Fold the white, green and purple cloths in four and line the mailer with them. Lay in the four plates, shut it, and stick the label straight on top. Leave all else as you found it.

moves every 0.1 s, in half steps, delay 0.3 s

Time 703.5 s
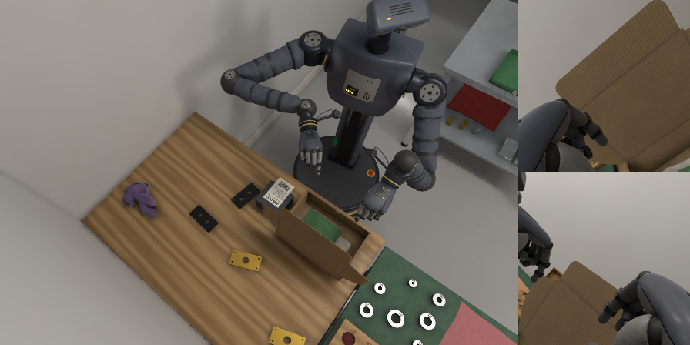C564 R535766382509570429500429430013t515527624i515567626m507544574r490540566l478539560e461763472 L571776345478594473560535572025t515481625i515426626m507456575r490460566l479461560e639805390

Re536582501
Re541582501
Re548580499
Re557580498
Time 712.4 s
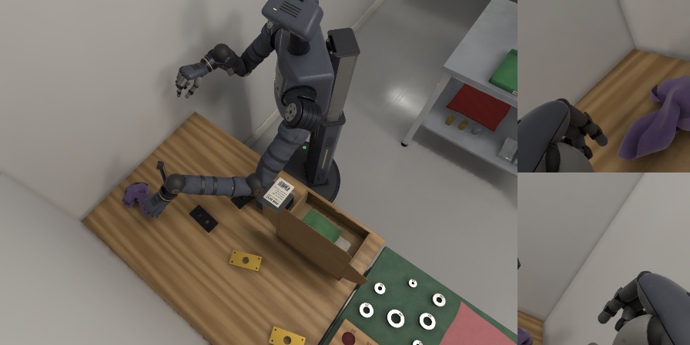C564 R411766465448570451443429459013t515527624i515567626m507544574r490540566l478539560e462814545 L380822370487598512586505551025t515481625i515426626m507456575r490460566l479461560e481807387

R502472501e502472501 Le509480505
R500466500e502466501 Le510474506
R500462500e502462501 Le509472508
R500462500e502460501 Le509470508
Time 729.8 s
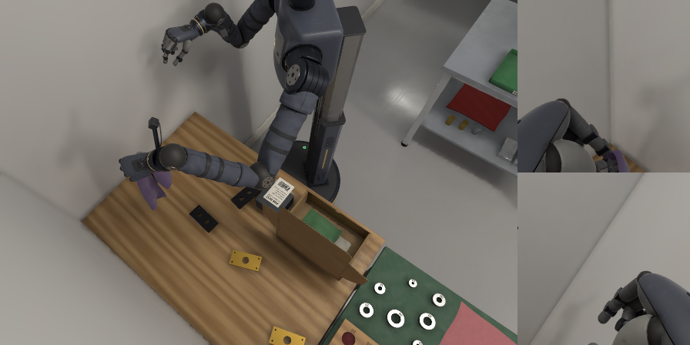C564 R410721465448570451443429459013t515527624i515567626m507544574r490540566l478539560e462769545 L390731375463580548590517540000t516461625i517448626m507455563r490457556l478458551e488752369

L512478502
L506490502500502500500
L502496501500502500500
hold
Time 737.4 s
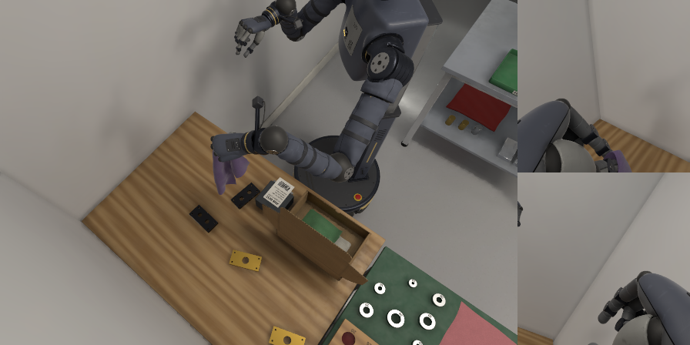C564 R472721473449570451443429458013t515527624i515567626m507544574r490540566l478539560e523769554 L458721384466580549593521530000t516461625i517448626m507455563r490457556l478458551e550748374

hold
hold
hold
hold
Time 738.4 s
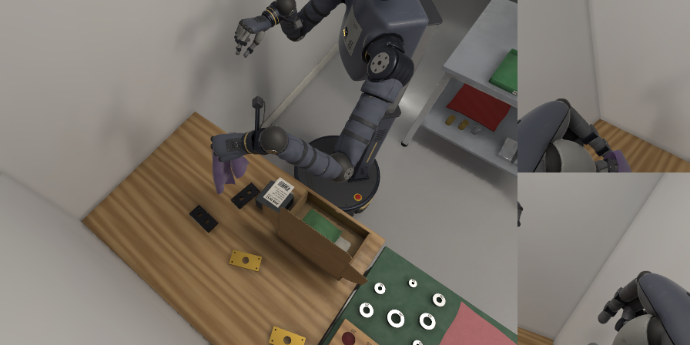C564 R472721473449570451443429458013t515527624i515567626m507544574r490540566l478539560e523769553 L458721384466580549593521530000t516461625i517448626m507455563r490457556l478458551e550748374

R502500491 L492502512500502500500 B500500511
R501500493500498500500 L486500517500504500500 B500500513
R501500496 L482500521500504500500 B500500514
R501500496 L481498523500504500500 B500500516
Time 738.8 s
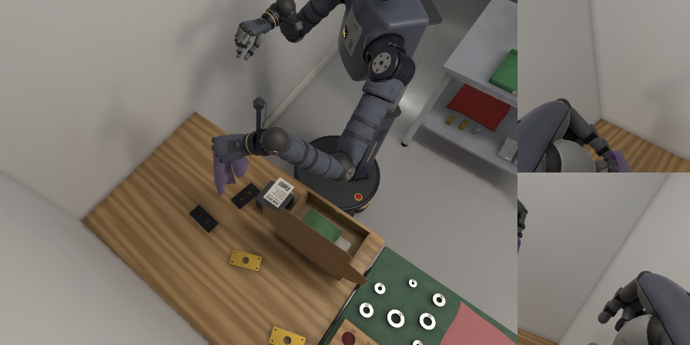C564 R473721469451570449445429456013t515527624i515567626m507544574r490540566l478539560e521769550 L459721382465580548593521532000t516461625i517448626m507455563r490457556l478458551e552747374

R502500494500498500500 L480500527500506500500 B500500518
R502500494 L478500529500506500500 B500500519
R502498494 L475498529500506500500 B500500520
R501498496 L472500534500508500500 B500500521
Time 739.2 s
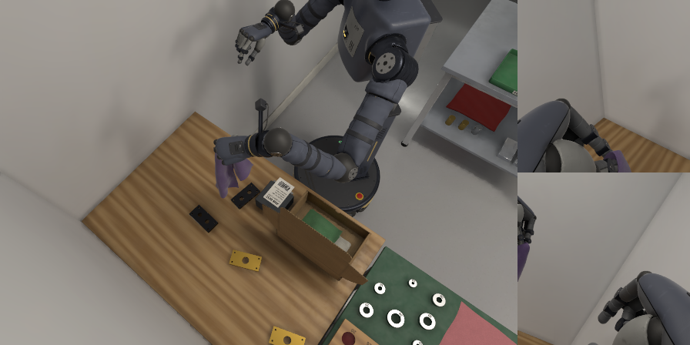C564 R475721462453570446447429453013t515527624i515567626m507544574r490540566l478539560e518769546 L460721381465581548592520533000t516461625i517448626m507455563r490457556l478458551e554747373

R501500496500498500500 L470500535500508500500 B500500522
L468500538502508501500 B500500523
R501500498 L466498540500508503500 B500500524
R501500498 L466498540499508502500 B500500524
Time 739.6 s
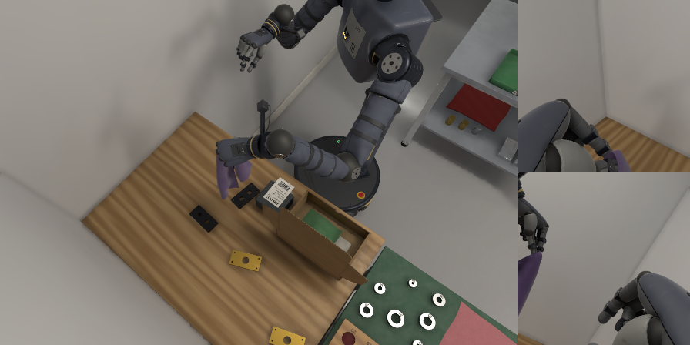C564 R477721453457570443451429449013t515527624i515567626m507544574r490540566l478539560e514769540 L462721379465581548592520533000t516461625i517448626m507455563r490457556l478458551e556746374

R503500497 L465500541500508500500 B500500524
L463500544500510500500 B500500524
L463500544500510500500 B500500524
L464498543500510500500 B500500524
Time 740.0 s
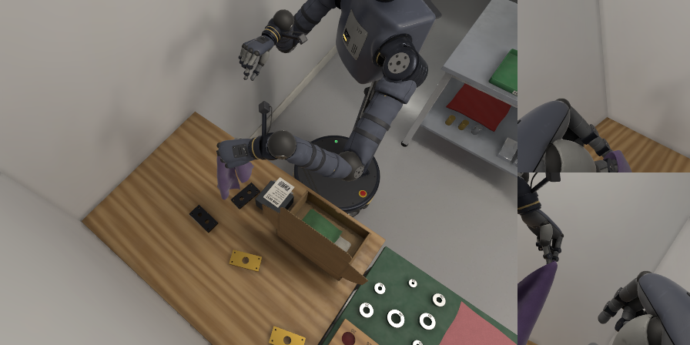C564 R480721444462570440455429446013t515527624i515567626m507544574r490540566l478539560e511769534 L462721378464580547592521534000t516461625i517448626m507455563r490457556l478458551e558744374

L464498543500508500500 B500500524
L464500543500508500500 B500500523
R499498502 L464500543500508500500 B500500522
L464500543500510500500 B500500521
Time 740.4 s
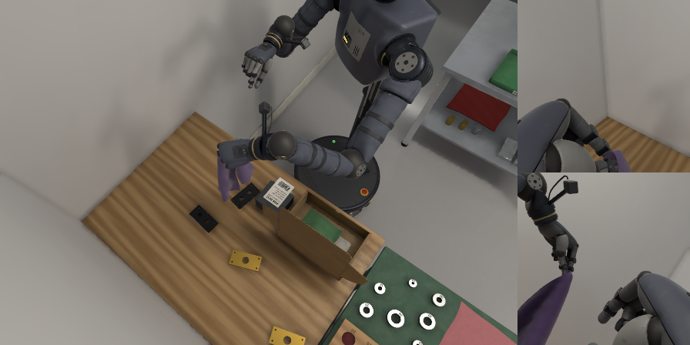C564 R484721436466570437459429443013t515527624i515567626m507544574r490540566l478539560e508769528 L462721378464580548592520534000t516461625i517448626m507455563r490457556l478458551e559743375

R499500504 L465500541500510500500 B500500521
R499500504 L468498538500508503500 B500500520
R499500504 L470498535500506503500 B500500518
R499500504500502500500 L472500536500508500500 B500500516
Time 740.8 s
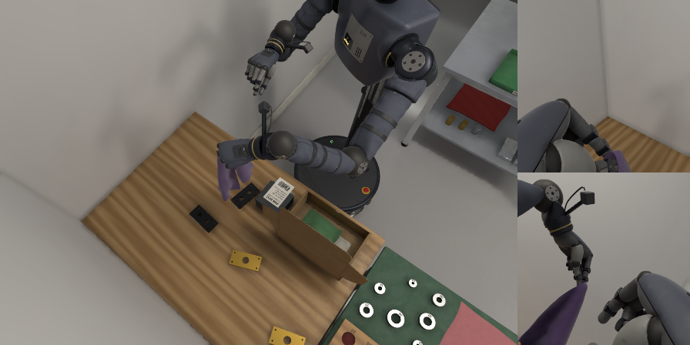C564 R488721429470570435463429440013t515527624i515567626m507544574r490540566l478539560e506769522 L462721378465581548592520534000t516461625i517448626m507455563r490457556l478458551e560741377

R498500506 L473500535500508500500 B500500515
R495500506 L473500532500506500500 B500500514
R495500506500502500500 L477500528500504500500 B500500512
R496500505 L479498524500504500500 B500500510
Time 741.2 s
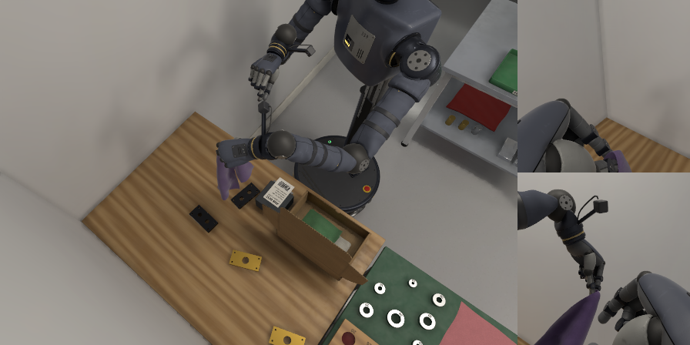C564 R491721424473570434466429438013t515527624i515567626m507544574r490540566l478539560e504769518 L462721379465580548592521533000t516461625i517448626m507455563r490457556l478458551e561739379

R498500506 L482498521500506500500 B500500508
R496500507500502500500 L483500520 B500500506
R496500507 L486500517500502500500 B500500504
R496500507500502500500 L491500514500502500500
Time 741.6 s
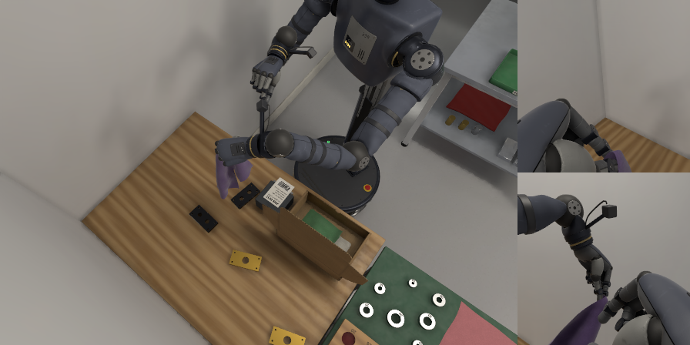C564 R492721422475570433467429438013t515527624i515567626m507544574r490540566l478539560e503769516 L460721380465580548592521533000t516461625i517448626m507455563r490457556l478458551e560738380

R496500507 L494500510
R496498505500502500500 L495500506500502500500
R497498503 L496498505
hold
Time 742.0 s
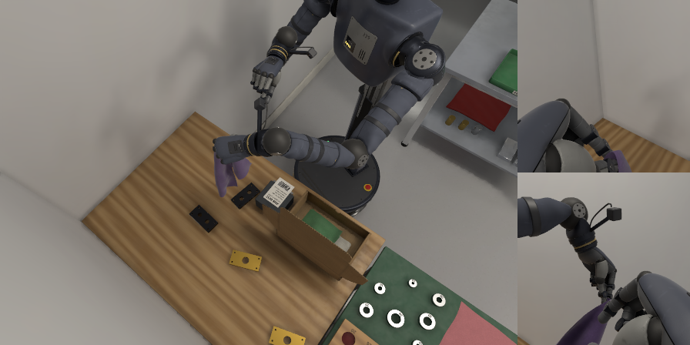C564 R492721422475570433467429438013t515527624i515567626m507544574r490540566l478539560e503769517 L459721382466580549593520532000t516461625i517448626m507455563r490457556l478458551e560737381

hold
hold
hold
hold
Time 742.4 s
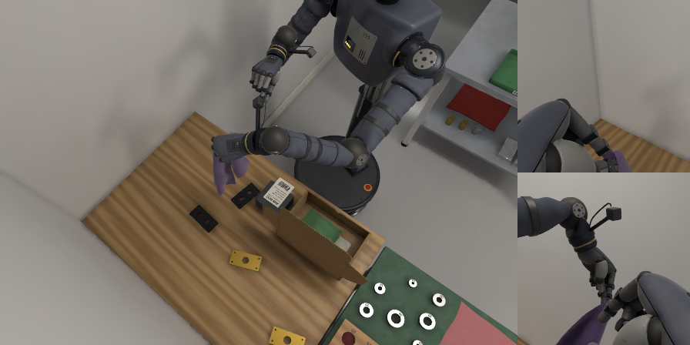C564 R491721423474570434466429438013t515527624i515567626m507544574r490540566l478539560e503769517 L458721383466580549593520531000t516461625i517448626m507455563r490457556l478458551e559737381

R497504503500500497500t500496500i500503500 L503500500500498500500
R493508505502498494500 L507500501500494500500
R489514507502498488500 L513500503499488502500
R487518510503498484500 L517500504497484503500
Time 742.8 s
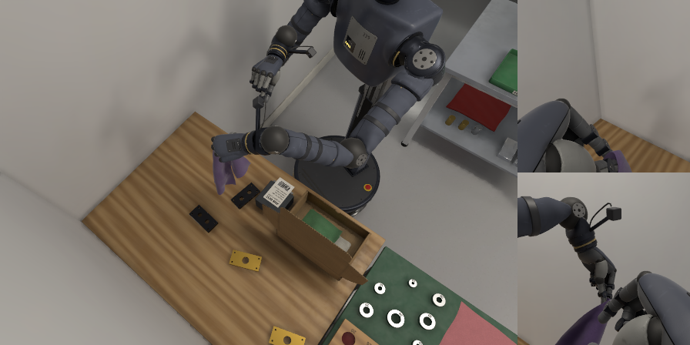C564 R491721423475570434466429438013t515527624i515567626m507544574r490540566l478539560e503769517 L458721383466580549593520531000t516461625i517448626m507455563r490457556l478458551e559737381

R484520510504496480500 L520500504497482503500
R481520510504496480500 L522498505499482502500
R481522510504496480500 L520500504499482502500
R481524510505496481500 L520500504499482502500
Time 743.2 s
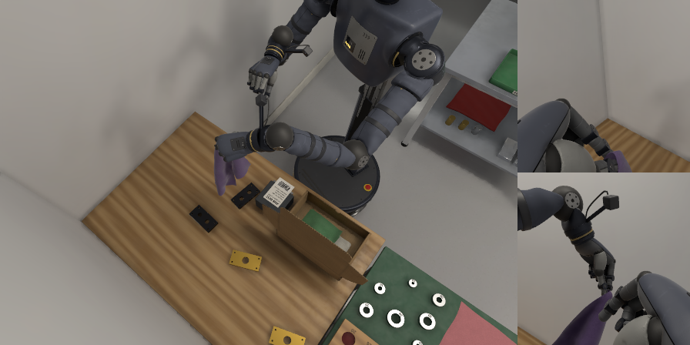C564 R489725425483574435461434436018t515523624i515570626m507544574r490540566l478539560e503770520 L461721383460580544589522540000t516461625i517448626m507455563r490457556l478458551e563741381

R481524510505496481500 L520500504499480502500
R481524510504498480500 L519500505496480502500
R483524511504498480500 L519500505496482502500
R481522510504496480500 L520500504499482502500
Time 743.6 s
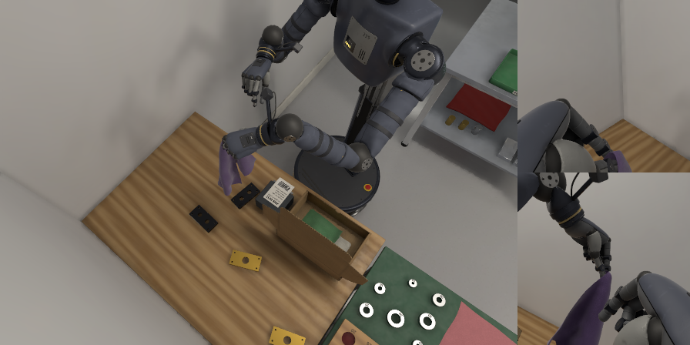C564 R486730427496577437454442433018t515523624i515570626m507544574r490540566l478539560e502769524 L465721384453580537582524552000t516461625i517447626m507455563r490457556l478458551e566746382

R481522510504496480500 L520500504499482502500
R482524509504496480500 L520502504499482502500
R482524509505496481500 L520502504497480503500
R482524509504496483500 L520500504497480503500
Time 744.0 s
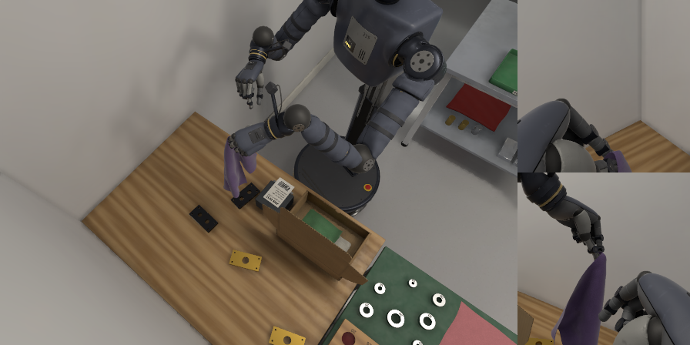C564 R482735429510578439447452430018t515523624i515570626m507544574r490540566l478539560e502769527 L469721384447580529574526562000t516461625i517447626m507455563r490457556l478458551e568749383

R482524509503496481500 L520500504497482500500
R482526509504496480500 L520500504497482500500
R481526510504498480500 L519500505499480502500
R480524512504498480500 L519500505499480502500
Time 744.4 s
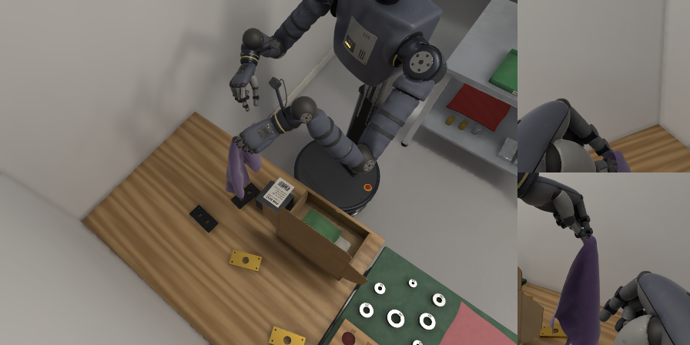C564 R479740431523578442443462427018t515523624i515570626m507544574r490540566l478539560e502769530 L474721385442579519563529572000t516460625i517447626m507455563r490457556l478458551e570752384

R481524510505496481500 L520500504496482502500
R481524510505496481500 L520502501496482502500
R481526510504496480500 L519502503499480502500
R481526510504496480500 L519500505499480502500
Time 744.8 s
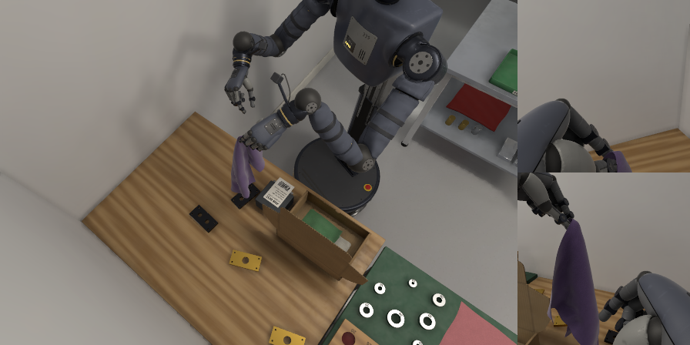C564 R475745433536575444440473425018t515523624i515570626m507544574r490540566l478539560e501769531 L478721385439579510552531580000t515460625i517447626m507455563r490457556l478458551e570754386

R481526510505496481500 L518500507499482502500
R481522510504498483500 L516500506497484503500
R486516507503498487500 L513500503499488502500
R495510503501498493500 L510498501498492499500
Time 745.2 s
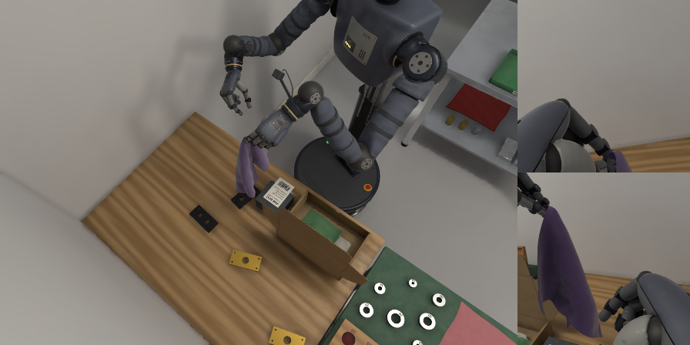C564 R472751436548570448439485422018t515523624i515570626m507544574r490540566l478539560e500768532 L482721386437578499539533586000t515460625i517447626m507455563r490457556l478458551e569756388

hold
R500500500501500498500 L500500500500498500500
L500500500
hold
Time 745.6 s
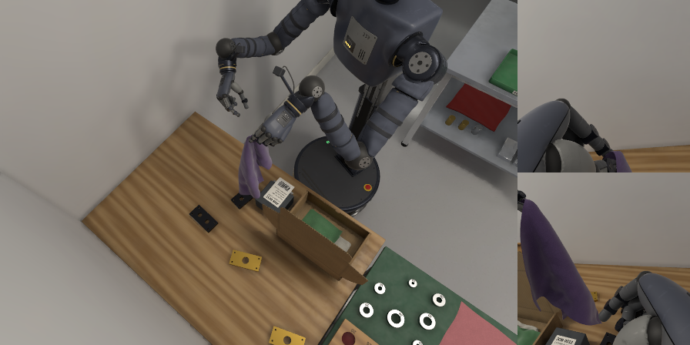C564 R469754437555567450439491421018t515523624i515570626m507544574r490540566l478539560e500768532 L484721386437577493532534588000t515460625i517447626m507455563r490457556l478458551e569756389

hold
hold
hold
hold
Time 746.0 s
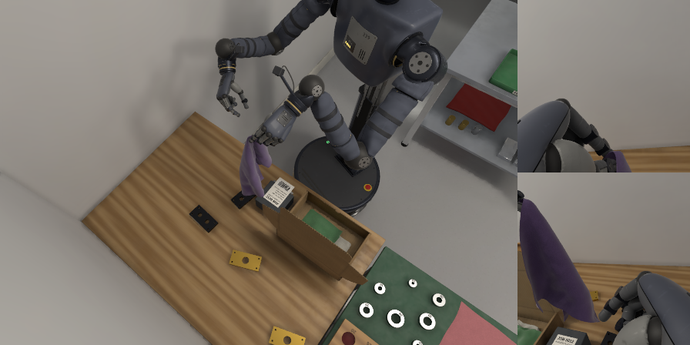C564 R469754437555567450439492421018t515523624i515570626m507544574r490540566l478539560e500768532 L484721386437577493532534589000t515460625i517447626m507455563r490457556l478458551e569756389

hold
hold
hold
hold
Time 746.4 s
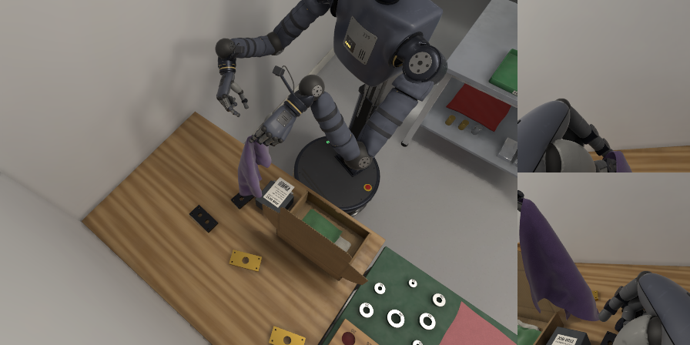C564 R469754437555567450439492421018t515523624i515570626m507544574r490540566l478539560e500768532 L484721386437577493532534589000t515460625i517447626m507455563r490457556l478458551e569756389

hold
hold
hold
hold
